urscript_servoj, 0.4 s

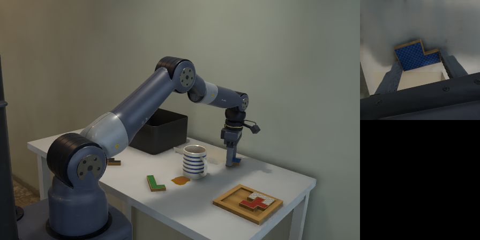R joints 5 65 41 0 74 64, 689 -56 22, 0 0 -100, -93 -36 1, 70. Torso joints 531. Base. Camera -377 -680 534, 74 61 -29, 65 -76 5
servoj([0.0885, 1.1296, 0.7218, -0.0047, 1.2924, 1.1125])
rq_move(92)
set_torso([0.531])
set_base([0.000, 0.000, 0.0000])

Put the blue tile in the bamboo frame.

servoj([0.1170, 1.0264, 0.8062, -0.0038, 1.3059, 1.1381])
rq_move(100)
set_base([0.000, 0.000, 0.0006])
